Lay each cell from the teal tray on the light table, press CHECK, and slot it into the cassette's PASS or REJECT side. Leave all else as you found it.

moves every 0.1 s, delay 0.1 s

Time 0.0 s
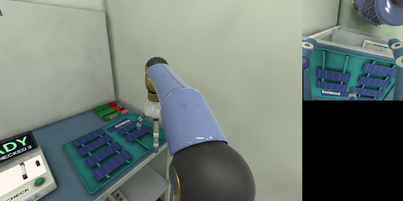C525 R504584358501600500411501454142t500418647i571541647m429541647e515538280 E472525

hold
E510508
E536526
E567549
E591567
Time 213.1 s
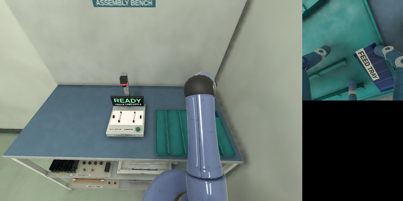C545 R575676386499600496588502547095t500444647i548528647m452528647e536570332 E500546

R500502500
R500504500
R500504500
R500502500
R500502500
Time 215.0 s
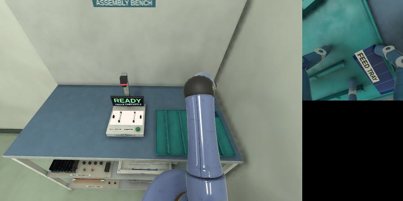C545 R575678387499600496588502547095t500444647i548527647m452528647e537571333 E500546

R501501494i500501500
R503501494
R505501494
R506501494i497499500
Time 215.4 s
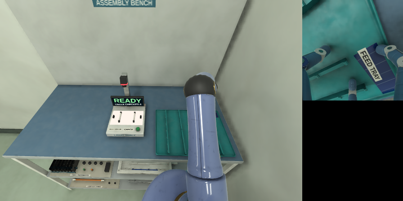C545 R576678385499600497588502547097t500444647i551529646m452528647e537570332 E500546

R506501494
R506501494
R505501494i496499501
R505501495i496499501
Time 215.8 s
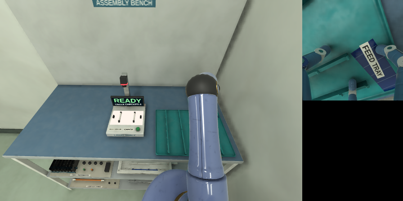C545 R578678382499600497588502547097t500444647i550528646m452528647e538569331 E500546

R504501496i495499501
hold
hold
R501494502t500501500i496501501m501500500
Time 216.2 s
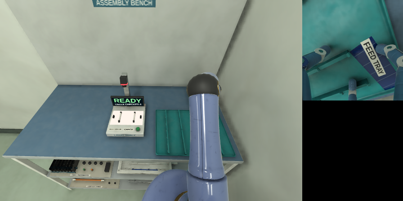C545 R579678381499600497588502547097t500444647i552528647m452528647e539568331 E500546

R501487504t500506500i498501500m506497500
R501485505500497500500t500511500i501501500m510494500
R501487505500492500500m510494500
R503493505500485500500t500504500i502500500m504498500
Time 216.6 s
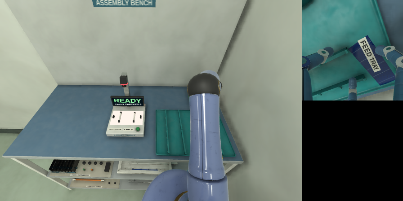C545 R579673383500600497587502550086t500452647i549529647m458524647e538567330 E500546

R503498506500479500500t500504500m504498500
R504500508501475500500t500503499i495497500m504498499
R504500508501474500500i499500500m502499500
R504500508501474500500t500501500i495497500
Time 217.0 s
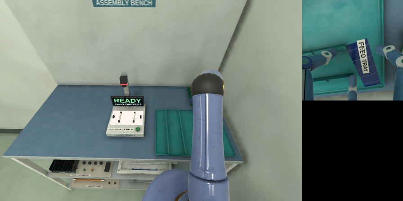C545 R581672386501600497566502575078t500457646i548528647m464521646e541567330 E500546

R505500508501474500500i492495499
R504500508501473501500i490494499
R504500508501473501500t500502500i499500500m502499500
R505500508500474501500t500505499i497499500m507496499
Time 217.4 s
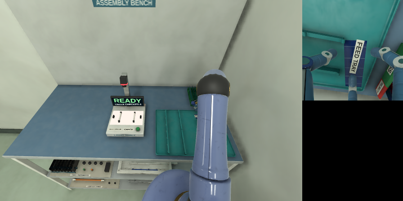C545 R583673389501600499532501595071t500458647i540523646m463521647e546568330 E500546

R504500508500474500500t500500499i496498500m499500500
R504501507501477500500t500498500m498501500
R503502506501481501500
R502508504500488501500
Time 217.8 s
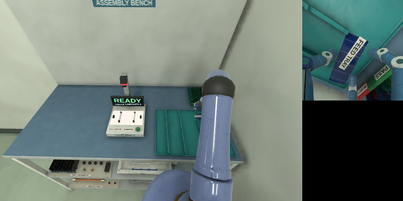C545 R585673392500600500496500600068t500458646i537522646m465520647e550570330 E500546

R501513502500494500500
R499510501
hold
hold
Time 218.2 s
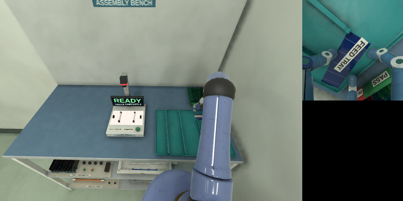C545 R585677393500600499487501599068t500458646i537521646m464521647e552573332 E500546

hold
R500501500
R501503501
R501504501
R500503501
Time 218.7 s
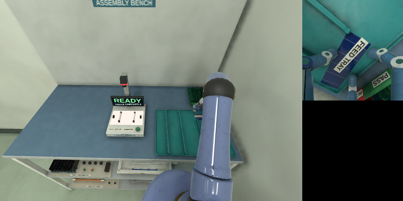C545 R585678393500600499487501599068t500458646i537521646m464521647e552573332 E500546

R500503500
hold
R500502500
hold
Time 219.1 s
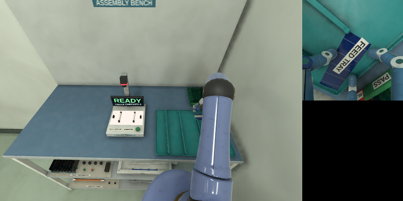C545 R585679393500600500487500599068t500458646i536521646m464520646e553574332 E500546

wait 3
R500501499
R500502498m499501500
R500502498500500500500i500500501
R500503499501500500500i500499501
Rm500500501
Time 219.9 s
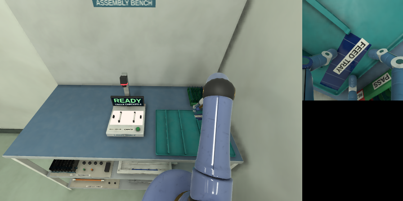C545 R585679393500600500488500599069t500458646i536522646m463521646e553573332 E500546

R500504499
hold
Ri501498501
Rm501499500
hold
Rt500500501
hold
Rt500502501i498497500m503498500
Rt500505500i496496500m505497500
R500505499500500501500t500506500
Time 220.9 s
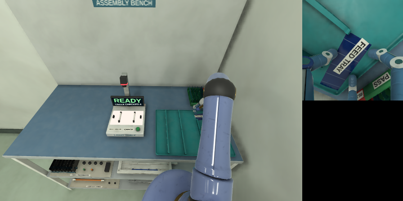C545 R585678393500600501488499599068t500458647i536522647m464521647e553573332 E500546

Ri496496500m505497500
Rt500506500i495497500m505497500
Ri495497500
Rt500506499i495497499
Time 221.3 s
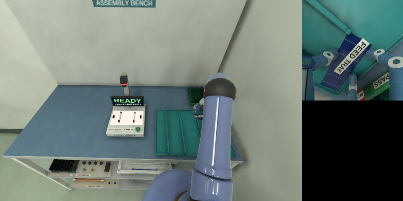C545 R586678393499600501488499599061t500460647i533519647m467520647e553573332 E500546

Rt500507499i495496499m505496499
Ri495496499
Rt500505500i495496500m501499500
Rt500505500
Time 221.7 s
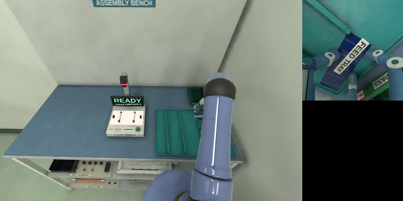C545 R586679393499600501488499599055t500464647i530518647m470518647e553573332 E500546

Rt500505500
R500505500500500500500t500501500i495495500
Ri495495499
Ri494495499
hold
R501505500500500500500
R501505500500500501500
hold
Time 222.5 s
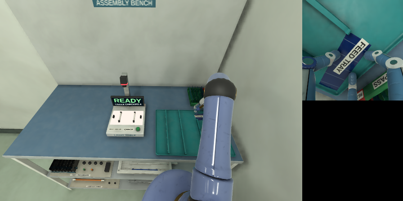C545 R585678393499600501487499599054t500464647i529518648m469517647e553573332 E500546

Ri495495499
Ri495495499
hold
Ri495494499
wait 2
R501505499500500501500i495494499
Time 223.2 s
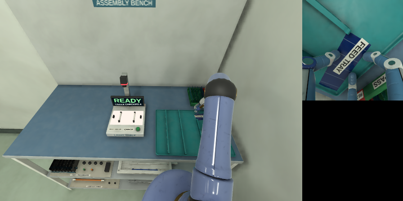C545 R585678393498600501488499599052t500464647i526517648m469517647e554573332 E500546

R501505499500500502500t500503499i496495498m503499499
Rt500507498i492493496m507496498
R500504499i492492496m508496498
R499503500
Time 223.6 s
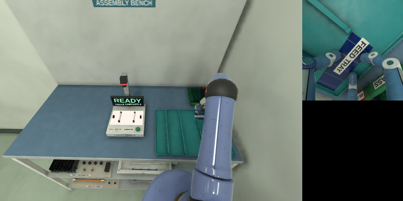C545 R586679393497600501488499599044t500467646i520512645m472517645e555574332 E500546

R499501500500500500500
R499499500
R499498500
R499497500
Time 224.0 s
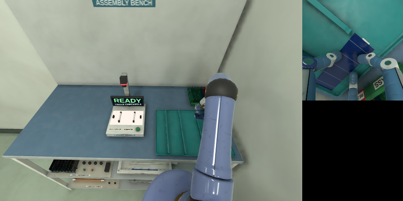C545 R585678393497600500488499599040t500467646i517510644m474517646e554573331 E500546

R499496500t500504499
R499495501t500504499i499499500m504496499
R500495501
R500497501
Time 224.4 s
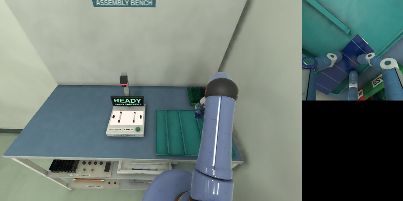C545 R585677393497600501488499599037t500469646i517509644m476516645e554572331 E500546

Ri499500500
hold
hold
R500500500499501500500
R499500500497502500500
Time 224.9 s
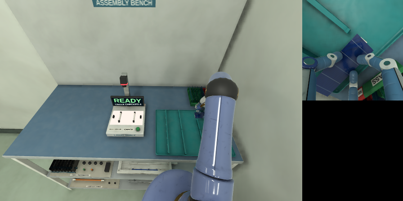C545 R585676393497600501488499599036t500469646i516509644m476516645e554572331 E500546

R499499500496504501500
R499499500495505502500
R500500499494506503500
R501500499494507504500
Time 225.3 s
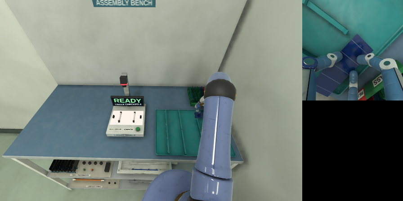C545 R585676393495600495493504600036t500469646i516509644m476516645e554575333 E500546

R501500499494507505500
R500500499494507505500
R500501499494507505500
R501501499495506505500
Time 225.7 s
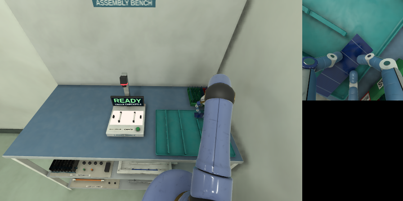C545 R584676392488598487503513599036t500469646i516509644m477516645e557581335 E500546

R501501499496505505500
R500501499496504504500
R500501500497503503500
R500500500499502502500
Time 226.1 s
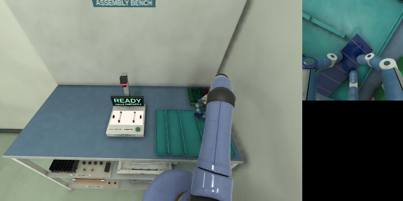C545 R584676392480596482509520597036t500469646i516509644m477516645e561587336 E500546

hold
hold
hold
R501501501500499501500
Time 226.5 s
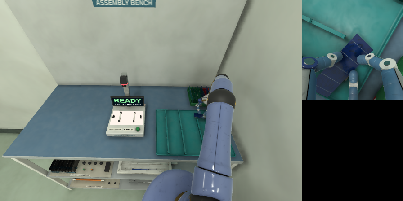C545 R584676392478596481511521597036t500469646i516509644m477516645e562589336 E500546

R501501501500498502500
R502501501500498502500
R503501501500498501500
R502501501500498501500
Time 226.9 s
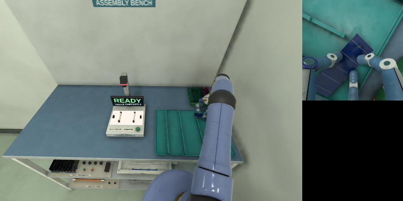C545 R585676392476595481508522597036t500469646i516509644m477516645e563591336 E500546

R501500501500498501500
hold
hold
Rm501496499
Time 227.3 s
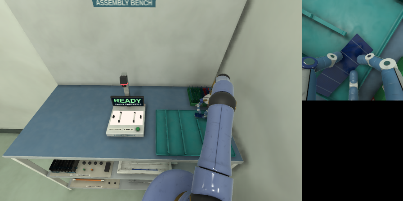C545 R585677392475595480505522597036t500469646i516509644m477516645e564593337 E500546

Rt500501500i505503501m498498500
Rt500495501i513508503m492502501
Rt500491501i518510503m488504502
Rt500490501i515508502m488505502
Rt500492500i509505500m489505501
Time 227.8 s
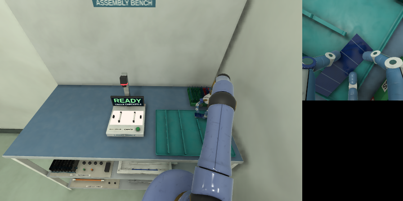C545 R585676392475595480505522597053t500463646i529517647m472517646e564593337 E500546

R501501500t500497500m489505501
Rt500501500m488506501
R501501500t500501500m488506501
R500500500
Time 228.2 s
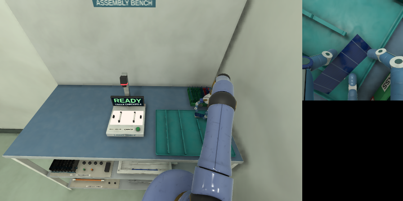C545 R585676393476595480505521598063t500459647i535520646m468518645e564592337 E500546

R500499500m489506502
R501497500m490505502
R501496499
R500496499
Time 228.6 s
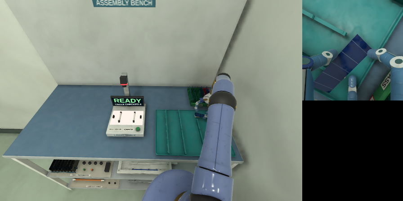C545 R585675392476595480505521598069t500459647i536520646m460522647e564592336 E500546

R499496500m498502500
Rm505498500
R500499500m507497499
Rm507496499
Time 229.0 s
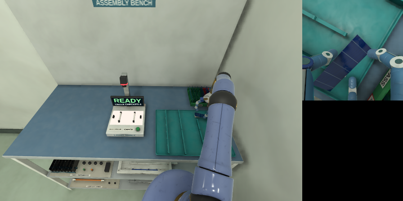C545 R585674392475595480505522597070t500459647i536520646m459523647e564591336 E500546

hold
R500500500501500500500t500503500i498499500m502499500
R501498498505502499500t500505500i496498500m504498500
R502497496509503497500t500505500m504498500e490466490
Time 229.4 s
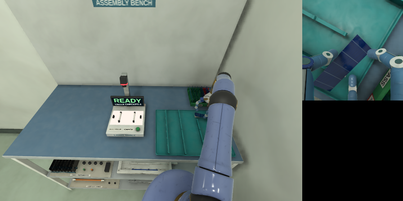C545 R585674392476595482506520598065t500460647i535520646m464520646e564591336 E500546

R503495493515505494500t500505500i496498500m504498500e485452484
R504494491519507492500t500503500i497498500m504498500
R504492489521508491500t500503499i496497499m504497499
R503493489522508490500t500501500i499499500m501499500
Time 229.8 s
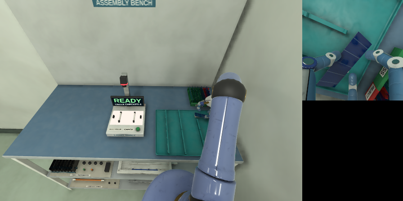C545 R587672390484599506515496599054t500466647i530518646m469518646e559572329 E500546

R503494490521508489500m501499500
R503494490521509489500t500499501
R503495490521508489500t500499500
R503496490519508489500
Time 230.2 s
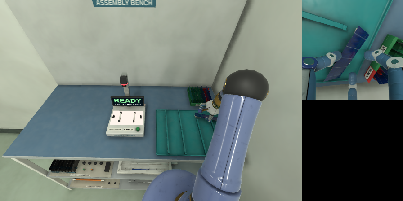C545 R589670387502592538524462590052t500466647i530517646m471517646e557555316 E500546

R504496491514506491500
R503496494510504494500
R501497498506502497500
hold
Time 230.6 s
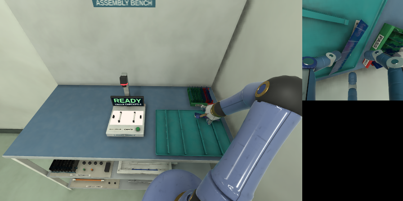C545 R590668384517583554525444579052t500466646i530517646m471517646e569551303 E500546

hold
R501500501
R501501500
R501505501
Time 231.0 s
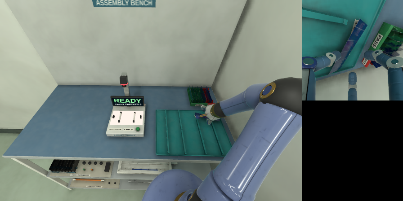C545 R590668385517582554524443578052t500466646i530517646m471517646e572551302 E500546

R501509501
R501511502
R500511502
R500508504
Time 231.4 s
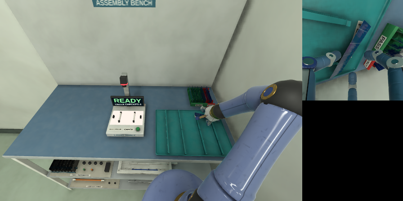C545 R590672385517582554525443578052t500466646i530517646m471517646e575554303 E500546

R501505505
R502502505
R501500504
R501498504
